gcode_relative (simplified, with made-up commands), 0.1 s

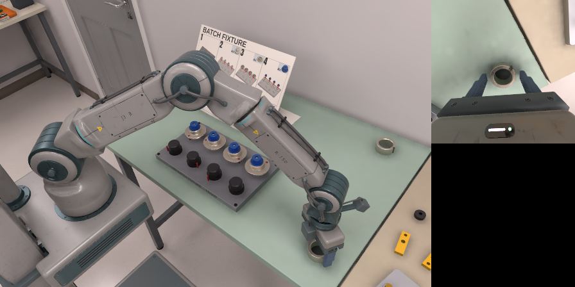R 370 -516 26, 0 1 -100, -50 -87 -1, 73. Base. Camera -78 -729 850, 47 56 -68, 68 -72 -12

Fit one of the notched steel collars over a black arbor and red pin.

G91 G1 X-0.7 Y-0.5 Z-0.3 A0.0 B0.0 C0.0 S32.9
